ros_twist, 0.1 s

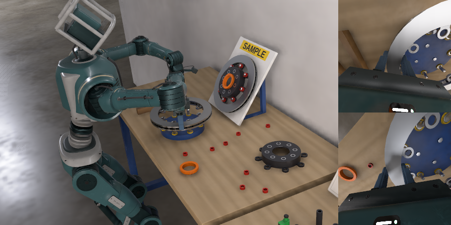R 354 -178 90, 0 1 -100, 31 95 1, 36. L 430 52 92, 0 0 -100, -31 -95 0, 36. Base. Camera -75 -1711 968, 22 86 -45, 94 -30 -13

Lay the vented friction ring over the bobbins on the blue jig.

right_twist: {linear: {x: -0.001, y: 0.000, z: -0.057}, angular: {x: -0.05, y: 0.01, z: 0.01}}
right_gripper: {position: 0.026}
left_twist: {linear: {x: -0.002, y: 0.003, z: -0.057}, angular: {x: 0.00, y: 0.00, z: 0.00}}
left_gripper: {position: 0.026}
cmd_vel: {linear: {x: 0.000, y: 0.000}, angular: {z: 0.00}}
